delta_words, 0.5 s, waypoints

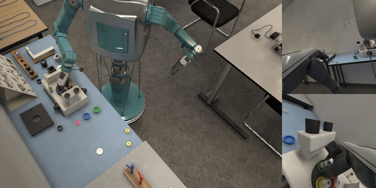R -409 1342 894, 0 100 0, -55 0 -84, 8, tips 8 30 124, 21 62 125, 6 44 71. L 295 1320 1065, -68 67 -28, 21 55 80, 96, tips 15 12 123, 21 -106 124, 4 -106 125. Base. Camera 1471, 5 84 54, 100 -6 0

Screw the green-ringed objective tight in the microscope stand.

R up 1 open 7t507494499i495505499m500500499 L tipright 1 B500500500
